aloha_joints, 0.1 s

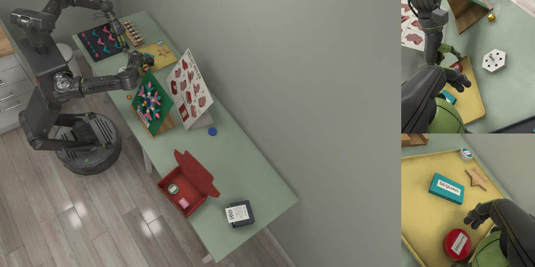R joints 100 29 -118 94 63 -42 61, 567 -79 891, 0 0 -100, 93 36 0, 65, tips 15 7 124, 24 86 126, 6 86 125, -10 40 66, -21 39 60. L joints 91 48 -88 95 115 -63 -42, 480 135 983, 0 0 -100, -11 99 0, 80, tips 15 1 124, 24 -94 125, 6 -94 125, -10 -40 66, -21 -39 59. Torso joints 402. Base. Camera 15 -1303 2444, 33 34 -88, 83 -55 10
[1.595, 0.836, -1.543, 1.660, 2.002, -1.104, -0.726, 0.83, 0.015, 0.001, 0.124, 0.024, -0.094, 0.125, 0.006, -0.094, 0.125, -0.010, -0.040, 0.066, -0.021, -0.039, 0.059, 1.747, 0.505, -2.061, 1.634, 1.098, -0.735, 1.066, 0.67, 0.015, 0.007, 0.124, 0.024, 0.086, 0.126, 0.006, 0.086, 0.125, -0.010, 0.040, 0.066, -0.021, 0.039, 0.060, 0.402, 0.000, 0.000, 0.000]

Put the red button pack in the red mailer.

[1.595, 0.836, -1.543, 1.660, 2.002, -1.104, -0.726, 0.83, 0.015, 0.000, 0.124, 0.024, -0.094, 0.125, 0.006, -0.094, 0.125, -0.010, -0.040, 0.066, -0.021, -0.039, 0.059, 1.715, 0.501, -2.062, 1.625, 1.058, -0.724, 1.088, 0.67, 0.015, 0.007, 0.124, 0.024, 0.086, 0.126, 0.006, 0.086, 0.125, -0.010, 0.040, 0.066, -0.021, 0.039, 0.059, 0.402, 0.000, 0.000, 0.000]
